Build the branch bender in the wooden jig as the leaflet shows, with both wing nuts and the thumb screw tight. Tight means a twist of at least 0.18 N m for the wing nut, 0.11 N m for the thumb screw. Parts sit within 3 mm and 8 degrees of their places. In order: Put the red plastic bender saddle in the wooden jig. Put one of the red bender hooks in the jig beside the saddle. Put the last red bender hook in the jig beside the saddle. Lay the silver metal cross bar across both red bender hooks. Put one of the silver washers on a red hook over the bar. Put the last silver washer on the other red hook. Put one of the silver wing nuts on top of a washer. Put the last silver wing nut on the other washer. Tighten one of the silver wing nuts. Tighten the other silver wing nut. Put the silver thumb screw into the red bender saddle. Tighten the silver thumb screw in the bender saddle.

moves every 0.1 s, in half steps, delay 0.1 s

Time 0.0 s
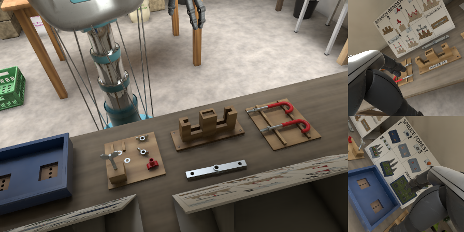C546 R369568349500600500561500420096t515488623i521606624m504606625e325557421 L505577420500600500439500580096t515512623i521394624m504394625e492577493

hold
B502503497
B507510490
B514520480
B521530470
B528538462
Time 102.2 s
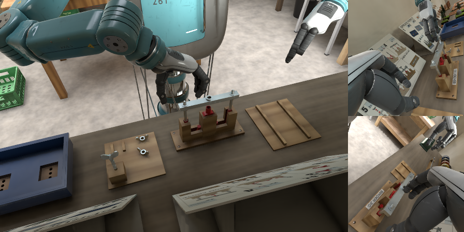C546 R500595359500600500594500535062t515508624i521587625m504583625e413561373 L572590385464593490551529581011t515471624i515435625m506456574e627546475

R471498488500490500500t500511500i500488500m500488500
R468502488500488500500t500510500i500488500m500488500
R468506488500484500500t500509500i500489500m500495500
R468512488500482500500t500508500i500495500m500495500
R467516487500482500500t500503500i500496500
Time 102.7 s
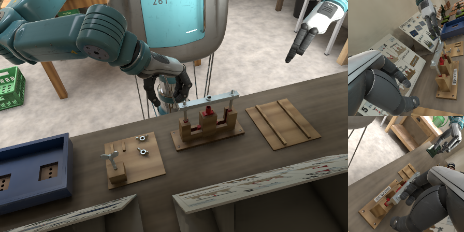C546 R491596356500600500588500548030t515524624i521569625m504569625e410561374 L572590385464593490551529581011t515471624i515435625m506456574e627546475

R465520488502480501500t500503500
R465526488502478501500t500503499i500496499
R467532487500476500500t500502500i500499500
R467538487499474502500
R468544488499474502500
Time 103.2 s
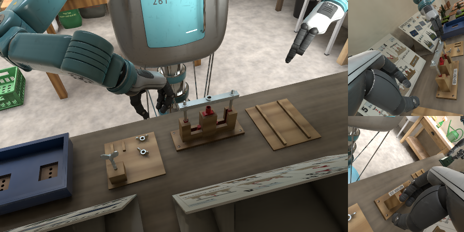C546 R482603353500600500577500564026t515526624i521567625m504567625e409563375 L572590385464593490551529581011t515471624i515435625m506456574e627546475

R470548489499472502500e507506498
R472556489500470500500
R475562489500468500500
R475568492499468502500
R480572493499468502500
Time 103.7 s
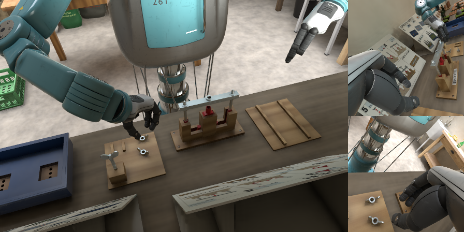C546 R475619350500600500556500583026t515526624i521567626m504567625e413567375 L572590385464593490551528581011t515471624i515435625m506456574e627546475

R484562494500474500500
R490546496500480500500
R494526498499488502500
hold
hold
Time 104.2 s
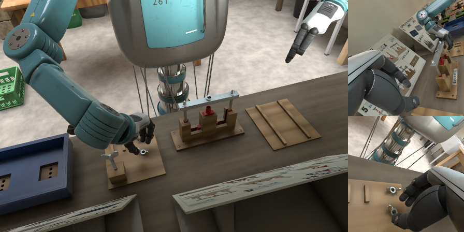C546 R472629349500600500543500590026t515526624i521567626m504567625e418570375 L572590385464593490551528581011t515471624i515435625m506456574e627546475

hold
R500506500500500500500
R500516500500498500500
R502524501
R502526501
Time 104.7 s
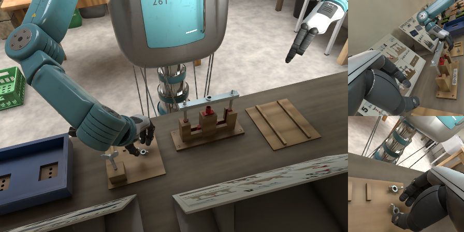C546 R473632349500600500542500591026t515526624i521567626m504567625e419571375 L572590385464593490551528581011t515471624i515435625m506456574e627546475

R500524500
R498520499
R500514500
R500508500
hold
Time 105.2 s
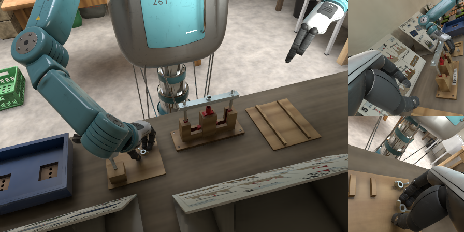C546 R472636349500600500542500591026t515526624i521567625m504567625e420573376 L572590385464593490551529581011t515471624i515435625m506456574e627546475

Rt500505500i500495500m500495500
hold
Rt500505500i500494500m500495500
Rt500505500i500493500m500495500
Rt500505500i500493500m500495500
Rt500505500i500492499m500495500
